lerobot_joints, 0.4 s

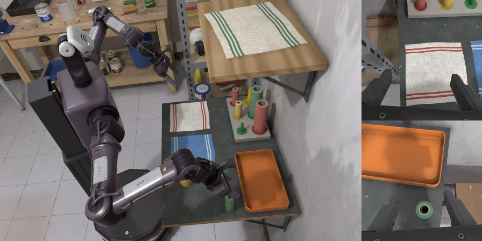R joints 106 111 -89 111 -73 -4 -84, 415 -553 165, 55 -8 -83, -14 -99 0, 64. L joints 126 49 -102 130 -65 0 -36, 463 83 224, 49 -28 -83, -50 -86 0, 85. Torso joints 644. Base. Camera 125 -1017 1114, 20 66 -72, 91 -40 -12
{"right_j1.pos": 105.5, "right_j2.pos": 111.4, "right_j3.pos": -88.9, "right_j4.pos": 110.8, "right_j5.pos": -72.7, "right_j6.pos": -4.0, "right_j7.pos": -83.7, "right_grip.pos": 58, "left_j1.pos": 125.8, "left_j2.pos": 49.0, "left_j3.pos": -102.5, "left_j4.pos": 130.0, "left_j5.pos": -65.2, "left_j6.pos": 0.0, "left_j7.pos": -35.7, "left_grip.pos": 77, "t1.pos": 644.2, "forward.pos": 0.0, "left.pos": 0.0, "turn_left.pos": 0.0}

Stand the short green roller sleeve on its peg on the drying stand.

{"right_j1.pos": 103.3, "right_j2.pos": 112.4, "right_j3.pos": -93.0, "right_j4.pos": 111.2, "right_j5.pos": -66.6, "right_j6.pos": -5.1, "right_j7.pos": -84.7, "right_grip.pos": 58, "left_j1.pos": 125.8, "left_j2.pos": 49.0, "left_j3.pos": -102.5, "left_j4.pos": 130.0, "left_j5.pos": -65.2, "left_j6.pos": 0.0, "left_j7.pos": -35.7, "left_grip.pos": 77, "t1.pos": 644.2, "forward.pos": 0.0, "left.pos": 0.0, "turn_left.pos": 0.0}
